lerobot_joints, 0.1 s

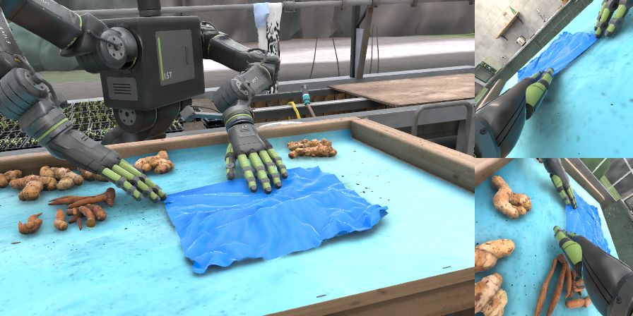R joints 9 123 -55 105 -6 31 89, 305 -515 894, -2 -3 -100, 86 51 -4, 28, tips 55 104 74, 27 141 100, 4 153 102, -18 145 97, -40 123 85. L joints 75 -20 -92 61 38 -47 51, 478 -309 864, 17 -16 -97, -67 70 -24, 30, tips 55 -104 74, 27 -144 97, 4 -154 102, -18 -145 97, -40 -123 85. Torso joints 376. Camera 843 -971 1181, -48 82 -31, 87 49 -5
{"right_j1.pos": 9.3, "right_j2.pos": 122.9, "right_j3.pos": -54.6, "right_j4.pos": 105.4, "right_j5.pos": -5.9, "right_j6.pos": 30.6, "right_j7.pos": 89.0, "right_grip.pos": 30, "right_thumb_x.pos": 55.4, "right_thumb_y.pos": 103.6, "right_thumb_z.pos": 74.5, "right_index_x.pos": 26.7, "right_index_y.pos": 140.9, "right_index_z.pos": 100.3, "right_middle_x.pos": 4.2, "right_middle_y.pos": 153.0, "right_middle_z.pos": 102.4, "right_ring_x.pos": -17.5, "right_ring_y.pos": 144.8, "right_ring_z.pos": 97.5, "right_little_x.pos": -40.0, "right_little_y.pos": 122.9, "right_little_z.pos": 84.8, "left_j1.pos": 74.9, "left_j2.pos": -19.6, "left_j3.pos": -92.3, "left_j4.pos": 60.8, "left_j5.pos": 38.4, "left_j6.pos": -47.4, "left_j7.pos": 51.4, "left_grip.pos": 31, "left_thumb_x.pos": 55.1, "left_thumb_y.pos": -103.7, "left_thumb_z.pos": 74.0, "left_index_x.pos": 26.9, "left_index_y.pos": -143.6, "left_index_z.pos": 97.0, "left_middle_x.pos": 4.3, "left_middle_y.pos": -153.6, "left_middle_z.pos": 102.1, "left_ring_x.pos": -17.7, "left_ring_y.pos": -144.8, "left_ring_z.pos": 97.5, "left_little_x.pos": -39.5, "left_little_y.pos": -122.7, "left_little_z.pos": 85.0, "t1.pos": 376.2}

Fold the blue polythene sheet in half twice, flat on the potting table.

{"right_j1.pos": 7.7, "right_j2.pos": 123.2, "right_j3.pos": -53.7, "right_j4.pos": 105.3, "right_j5.pos": -6.4, "right_j6.pos": 30.5, "right_j7.pos": 89.9, "right_grip.pos": 26, "right_thumb_x.pos": 54.9, "right_thumb_y.pos": 103.8, "right_thumb_z.pos": 74.5, "right_index_x.pos": 27.1, "right_index_y.pos": 143.6, "right_index_z.pos": 96.7, "right_middle_x.pos": 4.1, "right_middle_y.pos": 145.8, "right_middle_z.pos": 109.8, "right_ring_x.pos": -17.7, "right_ring_y.pos": 145.1, "right_ring_z.pos": 97.4, "right_little_x.pos": -40.1, "right_little_y.pos": 122.7, "right_little_z.pos": 84.4, "left_j1.pos": 75.0, "left_j2.pos": -20.2, "left_j3.pos": -92.2, "left_j4.pos": 59.4, "left_j5.pos": 40.4, "left_j6.pos": -47.9, "left_j7.pos": 50.0, "left_grip.pos": 16, "left_thumb_x.pos": 55.4, "left_thumb_y.pos": -103.4, "left_thumb_z.pos": 74.6, "left_index_x.pos": 26.9, "left_index_y.pos": -143.8, "left_index_z.pos": 97.0, "left_middle_x.pos": 2.3, "left_middle_y.pos": -143.5, "left_middle_z.pos": 112.5, "left_ring_x.pos": -17.7, "left_ring_y.pos": -144.2, "left_ring_z.pos": 97.5, "left_little_x.pos": -39.5, "left_little_y.pos": -122.1, "left_little_z.pos": 85.8, "t1.pos": 376.0}
